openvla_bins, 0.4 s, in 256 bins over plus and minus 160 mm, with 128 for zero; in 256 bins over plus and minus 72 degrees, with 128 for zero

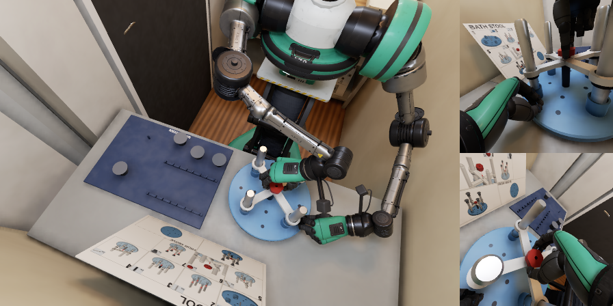R 143 102 703, 0 45 89, -97 -20 11, 37, tips 15 22 124, 23 74 125, 7 73 125, -10 43 55, -22 42 51. L 236 216 755, -46 6 89, 86 -22 46, 0, tips 16 -44 123, 23 -51 125, 6 -49 123, -10 -43 56, -22 -42 51. Base. Camera 804, 2 -45 -89

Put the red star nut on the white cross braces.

127 127 127 128 124 121 104 126 118 130 129 136 129 128 134 129 128 128 128 128 128 128 128 128 128 128 128 128 0 128 128 128 128 128 128 128 128 128 128 128 128 128 128 128 128 128 128
